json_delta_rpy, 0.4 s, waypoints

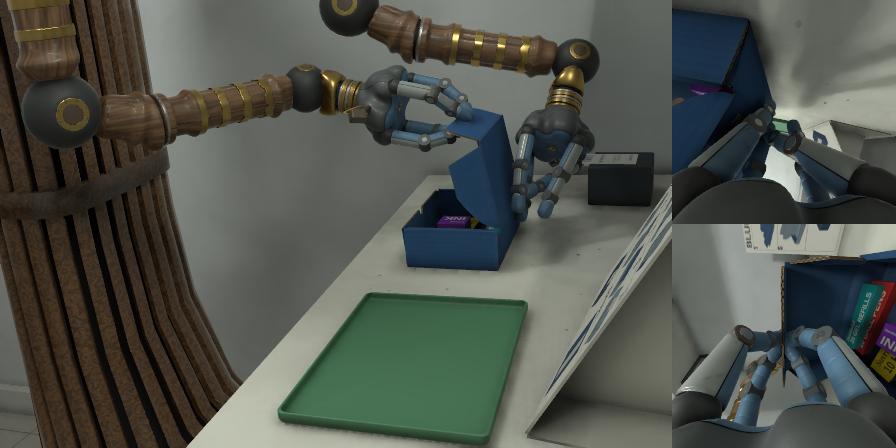R 590 77 1014, 98 -5 -22, -12 72 -69, 3, tips 0 -12 176, 11 0 175, 1 10 175, -11 -1 175. L 701 96 864, -18 -66 -73, 62 51 -60, 0, tips 0 -28 161, 26 -4 189, -1 -36 190, -24 -3 188. Base. Camera 837 -1153 1254, -35 89 -30, 94 34 -9

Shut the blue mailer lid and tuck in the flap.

{"right": {"position": {"x": 0.5, "y": 0.0, "z": -26.3}, "rotation": {"roll": -0.9, "pitch": -12.3, "yaw": 0.6}, "grip": 0.00, "thumb": {"thumb_x": 0.0, "thumb_y": 18.1, "thumb_z": -12.3}, "index": {"index_x": -26.0, "index_y": 0.0, "index_z": -20.0}, "middle": {"middle_x": -1.0, "middle_y": -27.0, "middle_z": -21.0}, "ring": {"ring_x": 25.0, "ring_y": 4.0, "ring_z": -18.0}}, "left": {"position": {"x": -0.1, "y": -0.1, "z": 0.0}, "rotation": {"roll": 0.0, "pitch": 0.1, "yaw": 0.0}, "thumb": {"thumb_x": 0.0, "thumb_y": -2.1, "thumb_z": -2.0}, "index": {"index_x": 11.7, "index_y": -3.7, "index_z": 0.9}, "middle": {"middle_x": 0.1, "middle_y": 3.8, "middle_z": -0.5}, "ring": {"ring_x": -7.9, "ring_y": 0.0, "ring_z": 1.0}}}
